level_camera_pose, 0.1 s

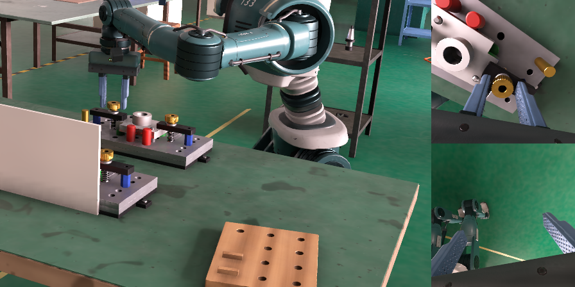R -150 273 2112, 0 100 0, -21 0 98, 110. L -204 445 1532, 0 100 0, -100 0 5, 37. Base. Camera 539, 3 33 95, 100 -8 0
R462568778500600500479500598110 L449611633500600500400500505037 B500500500

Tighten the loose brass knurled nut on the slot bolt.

L449611633500600500402500480000
